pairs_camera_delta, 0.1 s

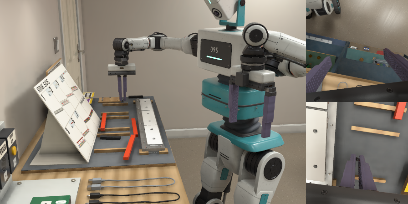R -147 -20 1696, 1 96 29, -100 3 -8, 8. L 276 67 1006, 1 96 28, 44 25 -86, 128. Base. Camera 531, -1 -96 -28

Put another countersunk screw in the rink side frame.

R: position x=+25 y=+12 z=-44 rotation rx=-0.3 ry=+0.0 rz=-0.3 grip=-2 | base forward=+0 left=+0 turn_left=+0.0
